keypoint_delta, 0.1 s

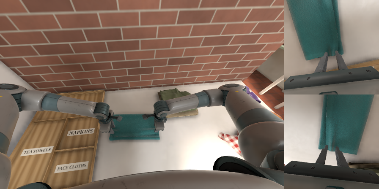R 99 712 274, 0 100 0, -1 0 100, 32. L -206 712 264, 0 100 0, 0 0 -100, 32. Base. Head -7 51. Camera 1571, 0 78 63, 100 0 0

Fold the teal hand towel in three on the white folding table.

R501504500 L500504501500499489499499509 B500500500
